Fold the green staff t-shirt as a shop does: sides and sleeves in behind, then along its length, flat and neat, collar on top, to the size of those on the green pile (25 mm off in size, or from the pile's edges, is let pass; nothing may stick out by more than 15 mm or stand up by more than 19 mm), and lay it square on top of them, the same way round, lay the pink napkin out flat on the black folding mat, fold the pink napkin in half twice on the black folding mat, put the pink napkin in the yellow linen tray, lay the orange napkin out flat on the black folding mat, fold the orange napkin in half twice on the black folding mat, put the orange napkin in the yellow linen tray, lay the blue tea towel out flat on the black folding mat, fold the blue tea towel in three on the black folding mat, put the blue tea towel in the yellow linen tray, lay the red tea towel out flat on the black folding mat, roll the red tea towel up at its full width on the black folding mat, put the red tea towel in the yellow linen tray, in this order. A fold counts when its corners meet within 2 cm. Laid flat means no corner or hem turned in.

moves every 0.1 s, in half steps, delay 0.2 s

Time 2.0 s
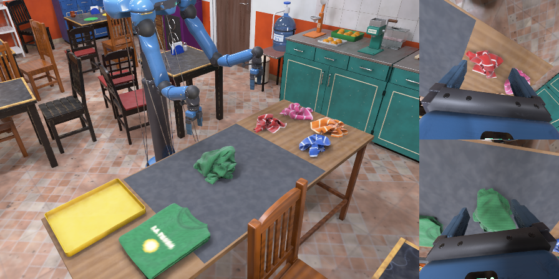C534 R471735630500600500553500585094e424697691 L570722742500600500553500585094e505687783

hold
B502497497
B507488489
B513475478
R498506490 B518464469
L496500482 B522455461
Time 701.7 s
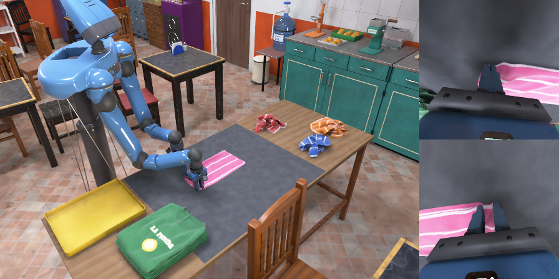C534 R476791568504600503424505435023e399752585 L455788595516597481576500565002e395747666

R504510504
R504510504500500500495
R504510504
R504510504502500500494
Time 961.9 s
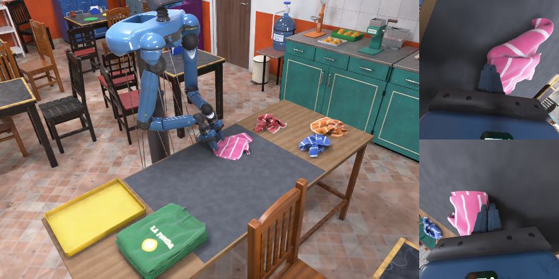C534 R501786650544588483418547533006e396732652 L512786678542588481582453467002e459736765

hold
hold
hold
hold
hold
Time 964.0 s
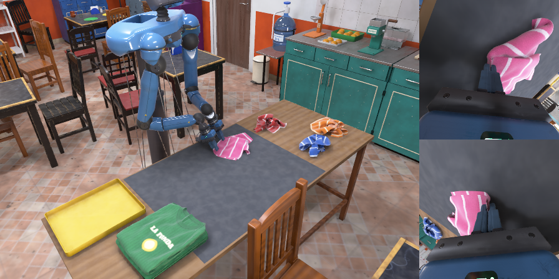C534 R501786650544588483418547533006e396732652 L512786678542588481582453467002e459736765

hold
hold
hold
hold
hold
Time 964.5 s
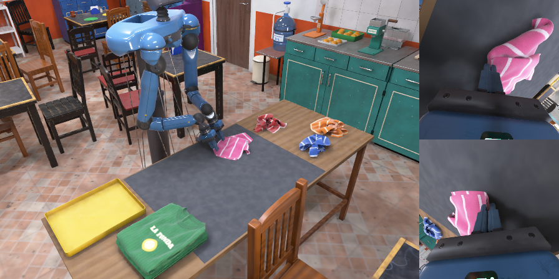C534 R501786650544588483418547533006e396732652 L512786678542588481582453467002e459736765

hold
hold
hold
hold
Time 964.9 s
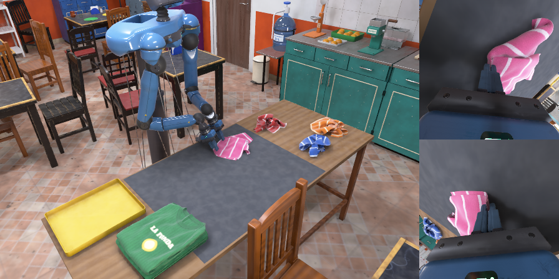C534 R501786650544588483418547533006e396732652 L512786678542588481582453467002e459736765

hold
hold
hold
hold
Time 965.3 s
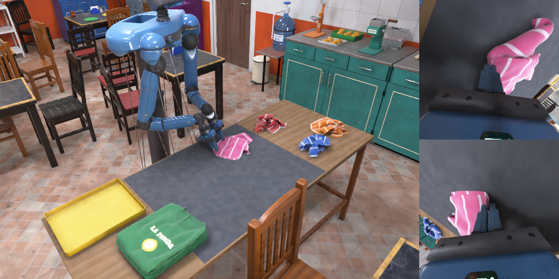C534 R501786650544588483418547533006e396732652 L512786678542588481582453467002e459736765

hold
hold
hold
hold
hold
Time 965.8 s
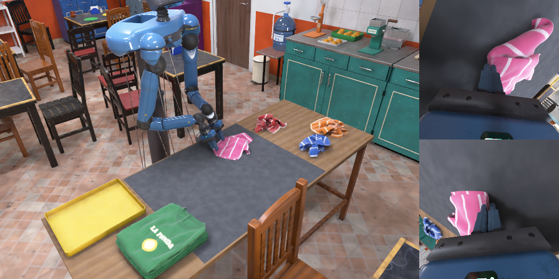C534 R501786650544588483418547533006e396732652 L512786678542588481582453467002e459736765

hold
hold
hold
hold
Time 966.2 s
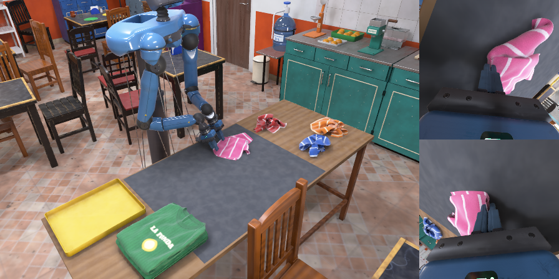C534 R501786650544588483418547533006e396732652 L512786678542588481582453467002e459736765

hold
hold
hold
hold
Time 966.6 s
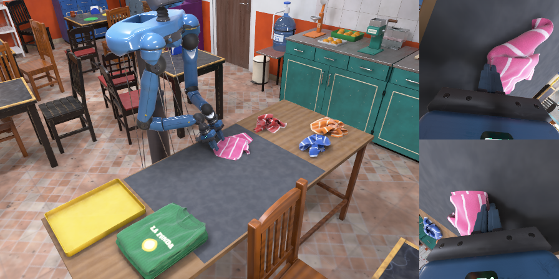C534 R501786650544588483418547533006e396732652 L512786678542588481582453467002e459736765

hold
hold
hold
hold
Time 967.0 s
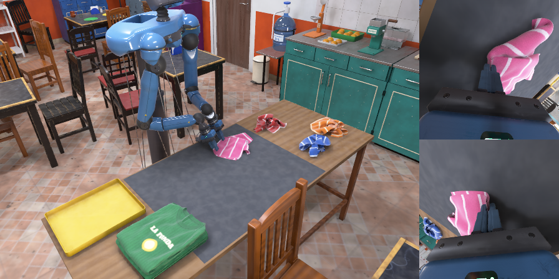C534 R501786650544588483418547533006e396732652 L512786678542588481582453467002e459736765

hold
hold
hold
hold
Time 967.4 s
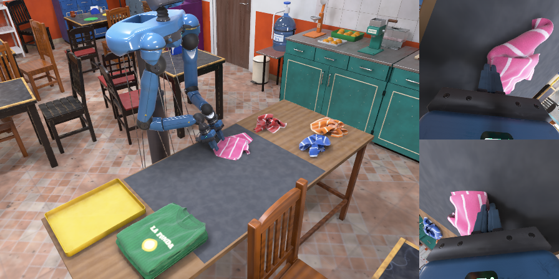C534 R501786650544588483418547533006e396732652 L512786678542588481582453467002e459736765

hold
hold
hold
hold
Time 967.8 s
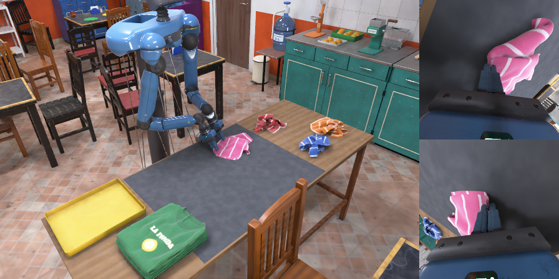C534 R501786650544588483418547533006e396732652 L512786678542588481582453467002e459736765

hold
hold
hold
hold
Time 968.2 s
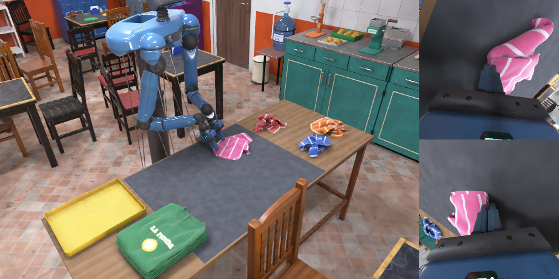C534 R501786650544588483418547533006e396732652 L512786678542588481582453467002e459736765

hold
hold
hold
hold
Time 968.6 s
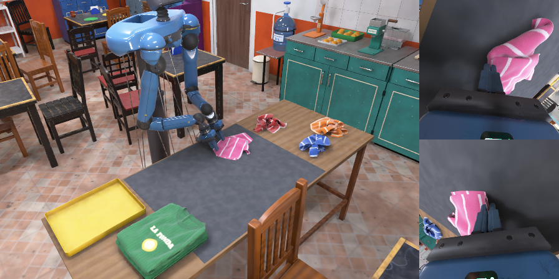C534 R501786650544588483418547533006e396732652 L512786678542588481582453467002e459736765

hold
hold
hold
hold
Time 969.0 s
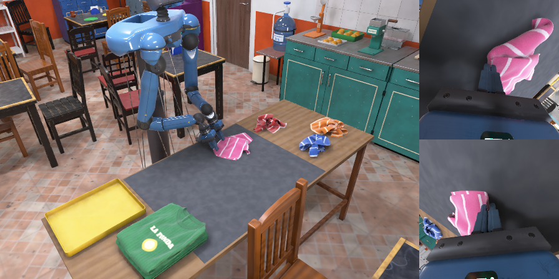C534 R501786650544588483418547533006e396732652 L512786678542588481582453467002e459736765

hold
hold
hold
hold
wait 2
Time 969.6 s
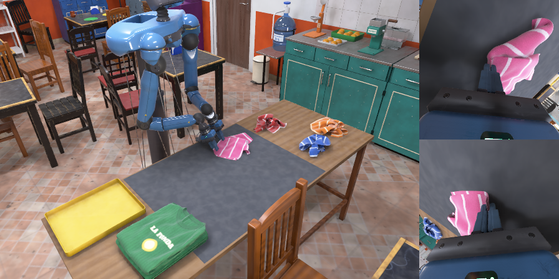C534 R501786650544588483418547533006e396732652 L512786678542588481582453467002e459736765

hold
R500500500500500500514 L500500500500500498514
R502498500500500500503 L500500500500498500507
R502498500500500500512 L502498498500498500515
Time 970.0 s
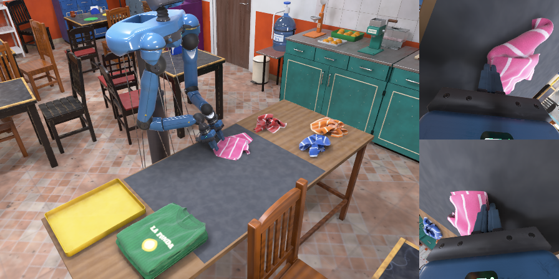C534 R501786650544588483418547533006e396732652 L512786678543588481582453467002e459736765

R504498500 L504496498
R506496498500500500511 L506498498500502500506
R508494496 L508496498
R510494496 L510494498
